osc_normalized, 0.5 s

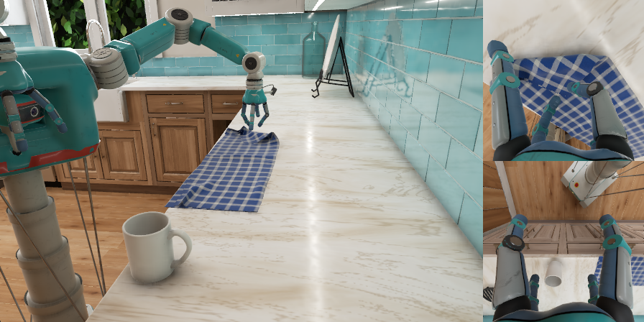R 418 1 233, 0 0 -100, 0 100 0, 126, tips 0 -73 123, 72 0 123, 0 72 123, -72 0 123. L 158 728 68, -1 -1 -100, 71 70 -1, 19, tips 0 17 123, 93 0 112, 0 -16 123, -94 0 111. Camera 1141 -23 401, -77 53 -36, 58 81 -3

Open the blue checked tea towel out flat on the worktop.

[0.000, 0.000, 0.000, 0.000, 0.000, 0.000, -1.00, 0.000, 0.000, 0.000, 0.000, 0.000, 0.000, 0.000, 0.000, 0.000, 0.000, 0.000, 0.000, -0.030, -0.039, -0.014, -0.001, 0.002, -0.517, 0.53, 0.000, -0.012, 0.007, 0.003, 0.000, -0.002, 0.000, 0.000, 0.000, 0.002, 0.000, 0.000]
